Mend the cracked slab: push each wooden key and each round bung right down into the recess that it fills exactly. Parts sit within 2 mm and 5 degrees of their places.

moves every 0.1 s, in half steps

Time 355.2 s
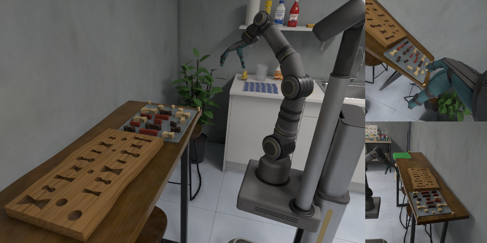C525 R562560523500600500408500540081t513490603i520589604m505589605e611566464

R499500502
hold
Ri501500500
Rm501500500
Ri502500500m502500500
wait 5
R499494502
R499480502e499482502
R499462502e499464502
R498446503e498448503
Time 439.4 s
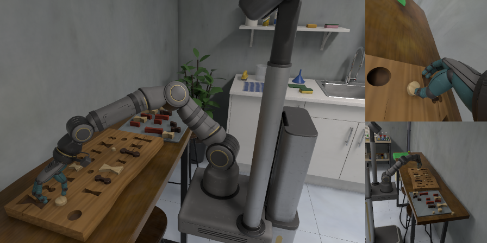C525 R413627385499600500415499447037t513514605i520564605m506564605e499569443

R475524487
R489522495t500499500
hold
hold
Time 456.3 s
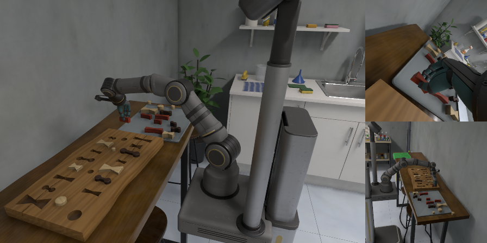C525 R435622510497600501534500594006t513530604i520549605m506548605e504569456

R454498366e490490459
R453500367501500506500e487496461
R454502366501502506500
R454500366501502506500
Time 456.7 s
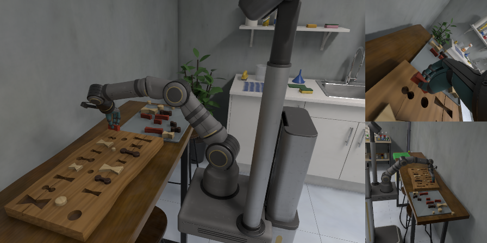C525 R427622489494600503534500594006t513530604i520549605m506548605e502568449

R455500368501502506500
R455502368
R456506369501500506500
R462514387
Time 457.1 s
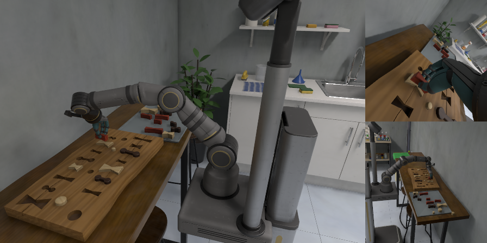C525 R421622470492600503535500594006t513530604i520549605m506548605e497570442

R470518411
R483516445
hold
hold
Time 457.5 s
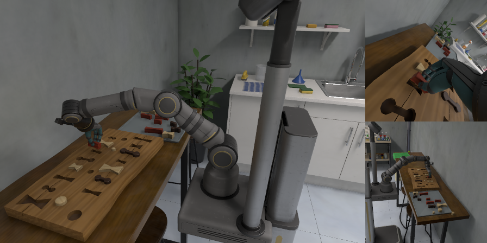C525 R417625458490599504535500594006t513530604i520549605m506548605e494573437

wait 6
R500500504
hold
hold
hold
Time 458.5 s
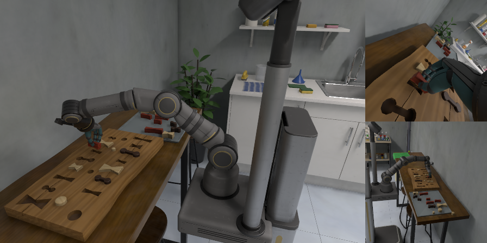C525 R417625459490599504535500594006t513530604i520549605m506548605e494573437

hold
R502514501505500503500
R504528500507500504500
R504532500507500504500
R503524499
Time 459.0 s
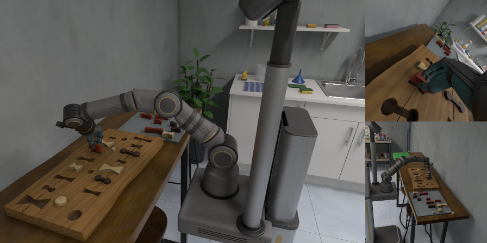C525 R417628459489599506535498594006t513530604i520549605m506548605e494572437

R503514499501500498500
R503508499499500494500
R502508501496500488500
R499506502493500481500
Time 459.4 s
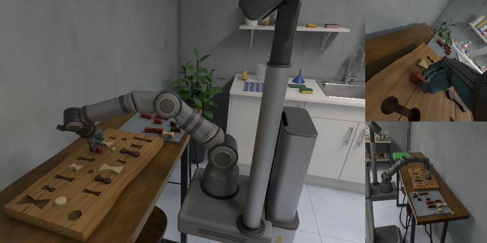C525 R417630458490599507535497594006t513530604i520549605m506548605e493573437

R496506502494500482500
hold
hold
hold
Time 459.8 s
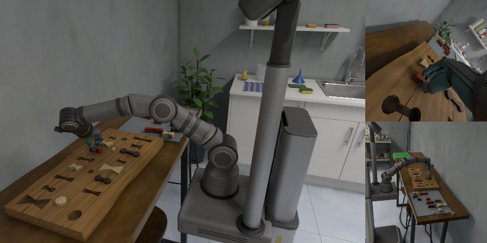C525 R417631458498600504535497594006t513530604i520549605m506548605e490577437

R502498501
hold
hold
hold
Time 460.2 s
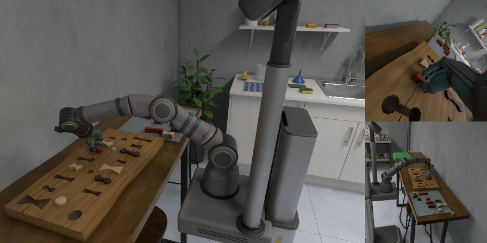C525 R417631458499600504535497594006t513530604i520549605m506548605e490577437

hold
R503498499
hold
hold
